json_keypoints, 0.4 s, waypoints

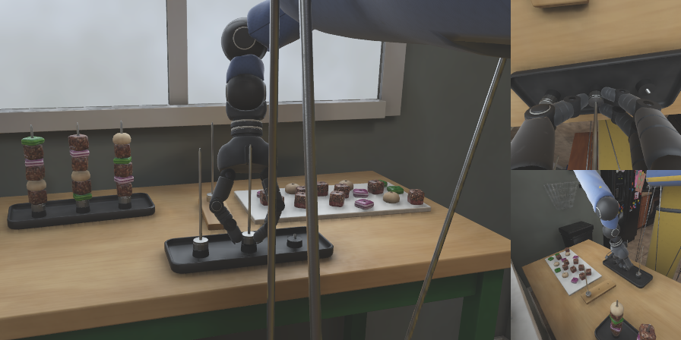R 625 -18 42, -36 11 -93, -31 -95 1, 18, tips 0 -23 176, 15 18 178, -15 17 177. Camera -246 346 414, 89 -38 -26, -39 -92 2
{"arm": {"points": [667.5, -31.0, 152.9, 630.6, 0.2, 41.4, 618.8, -36.0, 41.7], "thumb": [0.0, -23.2, 175.9], "index": [15.2, 18.2, 177.6], "middle": [-15.2, 16.7, 177.0]}}

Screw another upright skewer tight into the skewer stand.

{"arm": {"points": [638.2, -62.9, 152.4, 631.7, -16.6, 41.4, 611.8, -24.1, 41.4], "thumb": [0.0, -3.1, 168.2], "index": [15.2, 1.9, 171.5], "middle": [-15.2, 3.9, 171.8]}}
